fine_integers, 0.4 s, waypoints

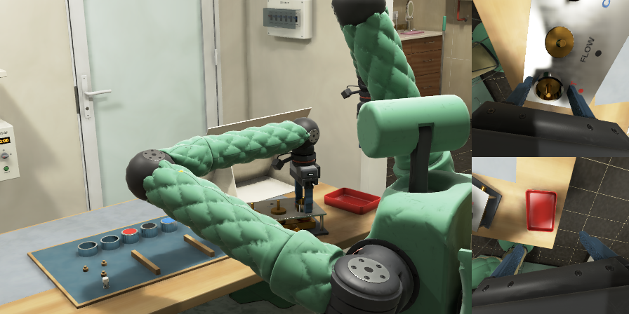R 398 -559 214, 1 0 -100, 9 -100 0, 110. L 475 -283 79, 0 0 -100, 74 -68 0, 69. Camera -335 1214 737, 55 -79 -29, -83 -56 -3
39849,-55908,21362,31376,1439,79,11000,47528,-28335,7946,-28732,-12638,37,6931

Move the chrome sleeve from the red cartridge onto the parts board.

39843,-55921,21357,31379,1443,81,11000,47569,-28160,7947,-28724,-12624,-89,6931
